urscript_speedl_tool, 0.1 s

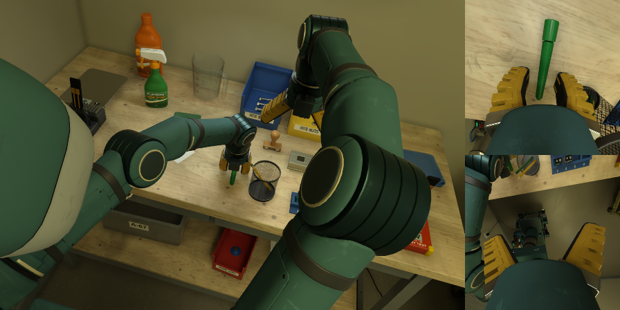R 180 470 550, 0 100 0, 97 0 -25, 87. L 95 818 748, 3 98 22, 99 0 -15, 42. Camera 851, 8 71 70, 99 -11 0

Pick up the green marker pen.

speedl(in_tool([0.000, 0.000, 0.000, 0.00, 0.00, 0.00]), a=5) # right
rq_move(1) # right
speedl(in_tool([-0.002, 0.008, 0.035, -0.01, -0.05, 0.02]), a=5) # left
rq_move(137) # left
